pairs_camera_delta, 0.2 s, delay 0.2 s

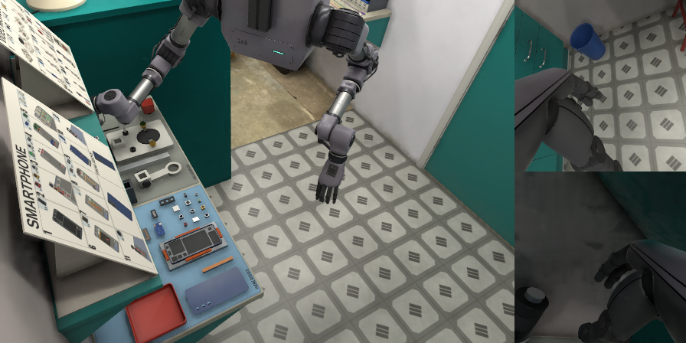R -702 -179 1296, -69 51 51, -72 -48 -49, 59, tips 15 10 125, 24 83 125, 5 83 125, -11 40 66, -27 38 59. L 263 53 1376, 19 46 87, 50 -81 32, 96, tips 15 12 123, 26 -105 124, 5 -106 125, -16 -106 122, -40 -102 103. Base. Camera 1857, 5 -68 -73

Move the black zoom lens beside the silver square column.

R: position x=-6 y=+19 z=-1 rotation rx=-15.9 ry=+6.9 rz=-3.7 grip=+1 thumb thumb_x=+0 thumb_y=+0 thumb_z=+0 index index_x=+0 index_y=+0 index_z=+0 middle middle_x=+0 middle_y=+0 middle_z=+0 ring ring_x=+0 ring_y=+0 ring_z=+0 little little_x=+0 little_y=+0 little_z=+0 | L: position x=+0 y=+0 z=+0 | base forward=+0 left=+0 turn_left=+0.0
